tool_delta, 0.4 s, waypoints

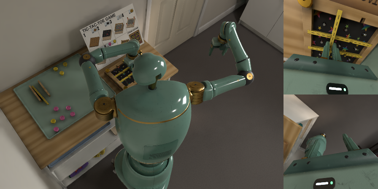R 538 1183 1056, 0 100 0, 100 0 6, 75. L 7 1330 1031, 0 100 0, -73 0 -68, 9. Base. Camera 1386, 5 85 53, 100 -5 0

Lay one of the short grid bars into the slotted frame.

R500500500 L499499503500500500497 B500500500
